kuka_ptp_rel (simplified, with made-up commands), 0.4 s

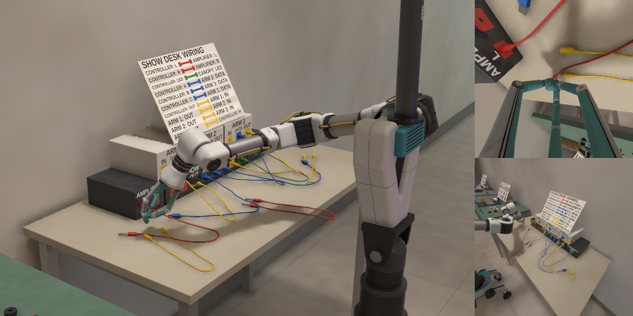R joints 73 12 -86 86 49 -65 -52, 715 147 54, 44 28 -85, -64 76 -8, 4, tips 0 -4 200, -14 -6 192, 4 5 198. Torso joints 352. Base. Camera -568 1484 940, 54 -76 -35, -81 -58 1

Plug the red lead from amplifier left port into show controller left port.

PTP_REL {A1 0.52, A2 -4.11, A3 -0.49, A4 -6.43, A5 1.15, A6 1.38, A7 -3.06}
GRIP(0.0)
SET_thumb({thumb_x 0.0, thumb_y 1.2, thumb_z -0.6})
SET_index({index_x -2.5, index_y -0.9, index_z 0.0})
SET_middle({middle_x 2.0, middle_y -1.1, middle_z -0.8})
